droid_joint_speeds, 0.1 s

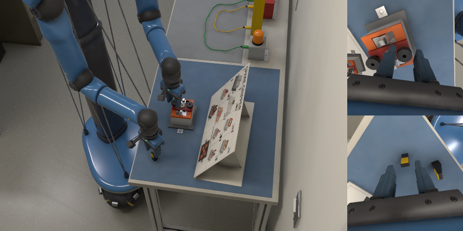R joints -6 1 92 0 -93 -80, 437 -179 75, 0 0 -100, -100 6 0, 38. L joints -32 -4 103 0 -99 123, 361 41 108, 0 0 -100, -100 -2 0, 36. Torso joints 818. Base. Camera 1196 -787 1682, -41 40 -82, 75 65 -6

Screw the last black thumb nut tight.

[0.00, 0.00, 0.00, 0.00, 0.00, 0.00, 0.59, -0.02, -0.04, 0.05, -0.03, 0.07, 2.32, 0.62, 0.000, 0.000, 0.000, 0.00]
